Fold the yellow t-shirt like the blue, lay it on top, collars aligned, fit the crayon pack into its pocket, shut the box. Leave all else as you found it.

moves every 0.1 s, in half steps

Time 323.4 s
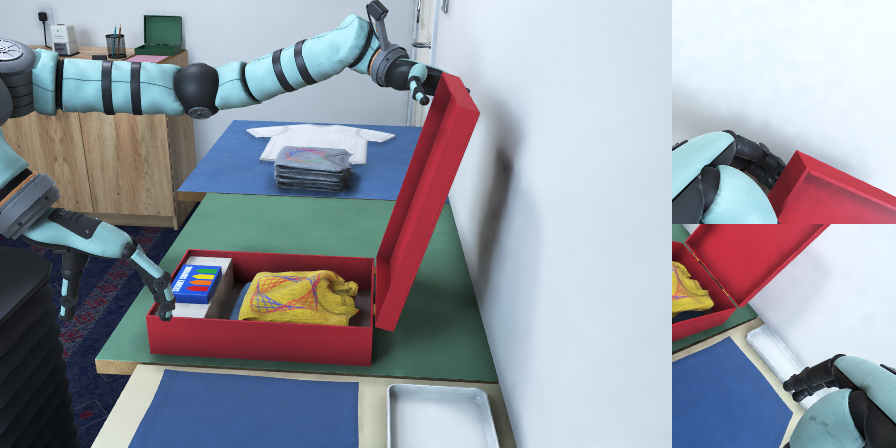C524 R448584381507600500600493502081t513491604i518588605m503589605e388541313 L538551464510525404403479485045t513489605i518432606m503432605e442560518

Li500499500
L494496499i500499500
L488496502499502496500
L480494503499506493500
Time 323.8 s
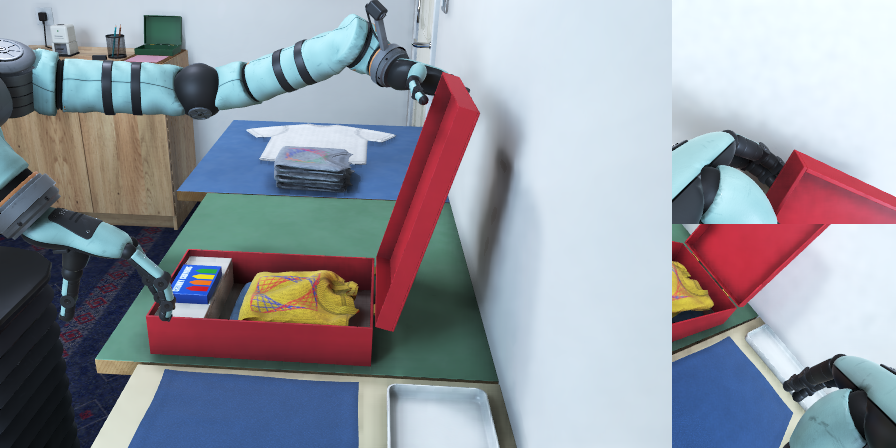C524 R448584381507600500600493502081t513491604i518588605m503589605e388541313 L537551463510524403403480485045t513489605i518431605m504431605e441561518

L468490505498508488500
L460490504499508486500m499500500
L458490503499510483500
L460488504499510483500
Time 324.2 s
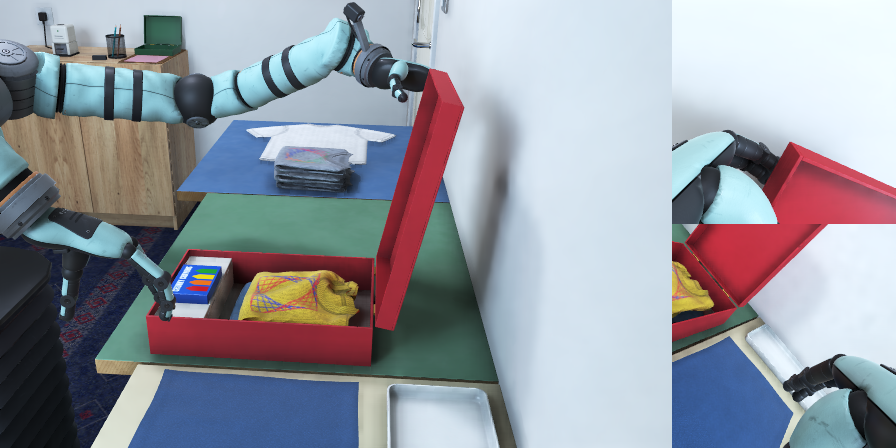C524 R448584381507600500600493502081t513491604i518588605m503589605e388541313 L530549464506523403401491491046t513490605i518431605m503431605e438567525

L460488504500510484500
L458490503500510484500
L458492503500510484500
L458492503500510484500
